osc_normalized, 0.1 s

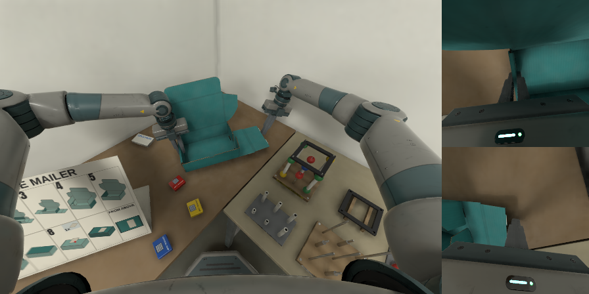R 727 -251 30, -15 28 -95, 9 -95 -29, 0. L 602 165 46, 2 -8 -100, 25 -96 9, 9. Base. Head -2 50. Camera 134 -3 626, 64 -2 -77, -4 -100 0

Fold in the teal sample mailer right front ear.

[0.000, 0.000, 0.000, 0.000, 0.000, 0.000, 1.00, 0.000, 0.000, 0.000, 0.000, 0.000, 0.000, 0.89, 0.000, 0.000, 0.000, 0.000, 0.000]
